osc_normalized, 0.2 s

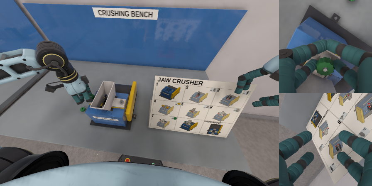R 331 -331 315, 0 -1 -100, 87 49 0, 36, tips 19 -26 131, 19 26 131, -19 26 131, -19 -26 131. L 354 283 178, 0 0 -100, 86 51 0, 0, tips 19 6 125, 19 -3 124, -19 -19 131, -19 19 130. Camera 126 8 550, 60 5 -79, 9 -100 0

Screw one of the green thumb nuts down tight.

[0.000, 0.000, 0.000, 0.000, 0.000, 0.000, 0.34, 0.000, 0.000, 0.000, 0.000, 0.000, 0.000, 0.000, 0.000, 0.000, 0.000, 0.000, 0.000, 0.012, 0.001, 0.001, 0.002, 0.001, -0.198, 1.00, 0.000, 0.000, 0.000, 0.000, 0.000, 0.000, 0.000, 0.000, 0.000, 0.000, 0.000, 0.000]
